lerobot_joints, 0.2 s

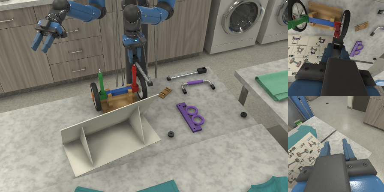R joints 29 -3 127 4 -59 -3, 527 -445 412, 82 -38 -43, -42 -91 0, 40. L joints -37 17 100 -6 -113 -131, 458 -46 280, 11 3 -99, -24 97 0, 27. Torso joints 842. Base. Camera 1556 -111 1062, -73 7 -68, 10 100 0
{"right_j1.pos": 28.6, "right_j2.pos": -3.3, "right_j3.pos": 127.1, "right_j4.pos": 3.7, "right_j5.pos": -59.1, "right_j6.pos": -3.4, "right_grip.pos": 43, "left_j1.pos": -37.2, "left_j2.pos": 17.3, "left_j3.pos": 99.8, "left_j4.pos": -5.6, "left_j5.pos": -112.6, "left_j6.pos": -131.5, "left_grip.pos": 29, "t1.pos": 841.8, "forward.pos": 0.0, "left.pos": 0.0, "turn_left.pos": 0.0}

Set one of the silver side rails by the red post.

{"right_j1.pos": 28.6, "right_j2.pos": -3.3, "right_j3.pos": 127.1, "right_j4.pos": 3.7, "right_j5.pos": -59.1, "right_j6.pos": -3.4, "right_grip.pos": 43, "left_j1.pos": -36.6, "left_j2.pos": 17.5, "left_j3.pos": 98.5, "left_j4.pos": -4.4, "left_j5.pos": -112.3, "left_j6.pos": -131.5, "left_grip.pos": 15, "t1.pos": 841.8, "forward.pos": 0.0, "left.pos": 0.2, "turn_left.pos": 0.0}
